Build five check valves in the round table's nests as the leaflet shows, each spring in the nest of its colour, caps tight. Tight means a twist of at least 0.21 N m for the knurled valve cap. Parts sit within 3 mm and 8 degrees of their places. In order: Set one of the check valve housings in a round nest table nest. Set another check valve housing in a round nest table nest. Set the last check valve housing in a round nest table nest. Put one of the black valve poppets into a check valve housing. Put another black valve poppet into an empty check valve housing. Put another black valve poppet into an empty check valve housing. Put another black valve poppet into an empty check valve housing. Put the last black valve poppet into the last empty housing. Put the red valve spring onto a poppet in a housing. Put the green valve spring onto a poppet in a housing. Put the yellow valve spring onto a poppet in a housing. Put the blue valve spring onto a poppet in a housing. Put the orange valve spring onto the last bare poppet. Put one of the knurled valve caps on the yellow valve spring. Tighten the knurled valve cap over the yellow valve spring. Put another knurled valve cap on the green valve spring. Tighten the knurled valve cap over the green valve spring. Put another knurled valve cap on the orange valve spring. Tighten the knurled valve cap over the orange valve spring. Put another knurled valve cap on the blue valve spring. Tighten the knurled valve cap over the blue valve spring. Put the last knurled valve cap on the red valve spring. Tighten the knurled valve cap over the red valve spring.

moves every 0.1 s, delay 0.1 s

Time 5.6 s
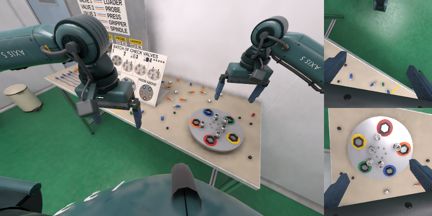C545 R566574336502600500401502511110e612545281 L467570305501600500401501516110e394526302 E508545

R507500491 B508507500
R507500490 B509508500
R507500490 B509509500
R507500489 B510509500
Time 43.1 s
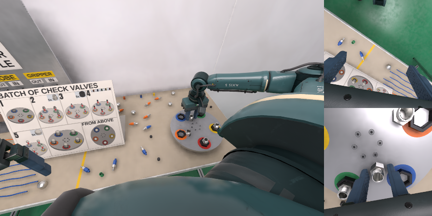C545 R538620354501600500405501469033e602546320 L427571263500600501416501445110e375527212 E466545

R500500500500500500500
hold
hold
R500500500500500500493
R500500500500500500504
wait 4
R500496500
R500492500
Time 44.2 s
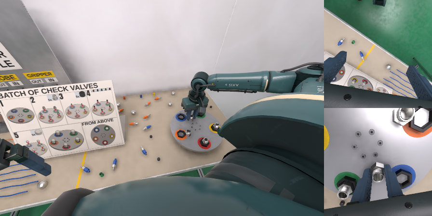C545 R538620354501600500405501468023e602546320 L427571263500600501416501445110e375527212 E466545

R500489500
R499488500
R494490502500501500500
R490494504500502500500
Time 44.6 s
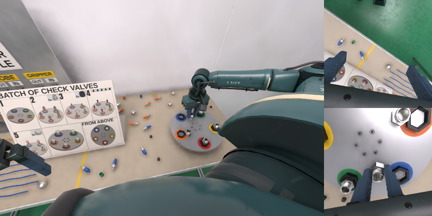C545 R538616354501600500405501468023e602545319 L427571263500600501416501445110e375527212 E466545

R487497506500503500500
R486499506500503500500
R485500505500503500500e489504511
R486500505500503500500
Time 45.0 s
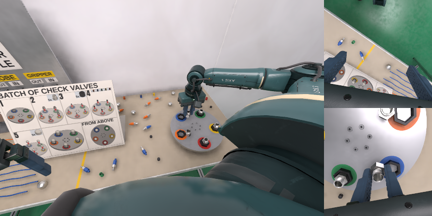C545 R534615356501600500404501471023e599548323 L427571263500600501416501445110e375527212 E466545

R486500506500503500500
R488502504500502500500
R492504503
R497506501
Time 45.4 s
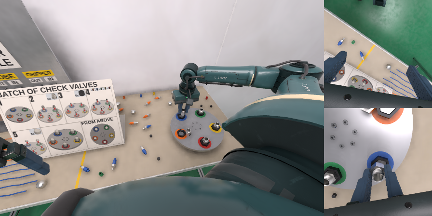C545 R526614358502600500403501476023e593548326 L426570263500600501416501445110e375526211 E466545

hold
hold
R501500500
hold
hold
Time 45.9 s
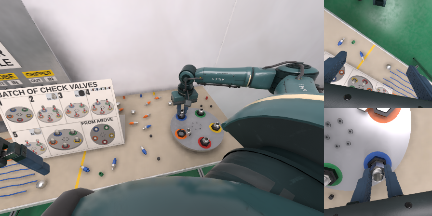C545 R526616358501600500403501476023e593549327 L426570262500600501416501445110e375526211 E466545

hold
R500500500
R500501500500501500500
R501502500
R501503500
R500504500
R500505500
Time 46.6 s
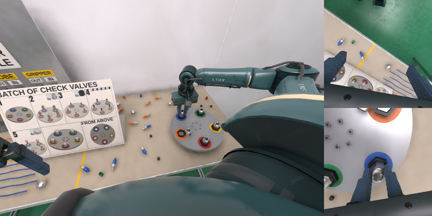C545 R526616358501600500403501476023e593549326 L426570262500600501416501445110e375526211 E466545

R500504500
R500504499
R500504499500500499500
R501503500
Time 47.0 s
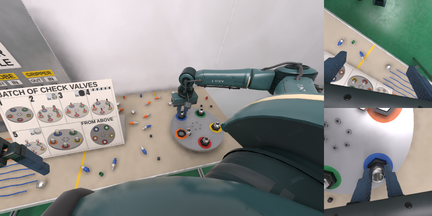C545 R526618358501600500403501476023e593550327 L426570262500600501416501445110e375526211 E466545

R501502500
hold
hold
R500501500
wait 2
R501501500500500500515
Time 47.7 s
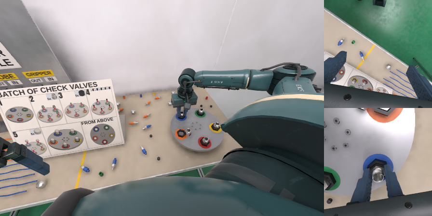C545 R526619358502600500403502476023e592550327 L426570262500600501416501445110e375526212 E466545

R501501500500500500510
hold
hold
R499500500
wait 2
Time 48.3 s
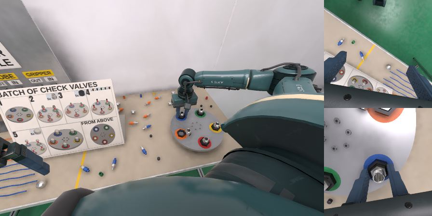C545 R526620358502600500403502476033e592550327 L426570262500600501416501445110e375526211 E466545

hold
R500495500
R500490500
R500484500
R500481499
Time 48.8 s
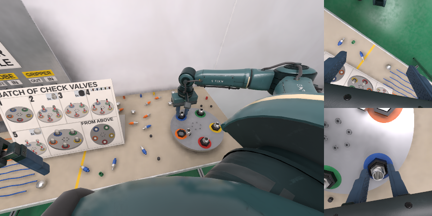C545 R526618358502600500403502476033e593550327 L426570262500600501416501445110e375526211 E466545

R501483496
R502488490500501500500
R503494484
R503498480500501500500
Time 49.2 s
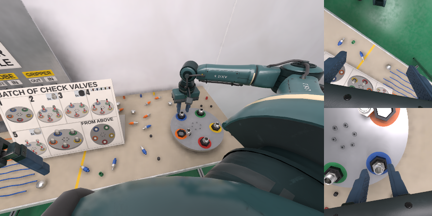C545 R526611356502600500403502477033e594547325 L426570262500600501416501445110e375526211 E466545

R504500479500502500500
R504500479
R504501478499502500500
R505501478
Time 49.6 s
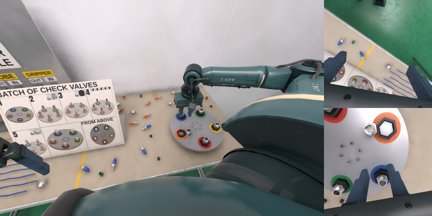C545 R528610347502600500402502479033e598546322 L426570262500600501416501445110e375526211 E466545

R505500478500501500500
R504500478500501500500
R504500478500502500500
R504501479
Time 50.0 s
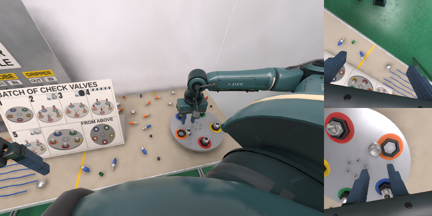C545 R530610338502600500402502481033e602544319 L426570262500600501416501445110e375526211 E466545

R503503485
R501505493
R500504498
hold
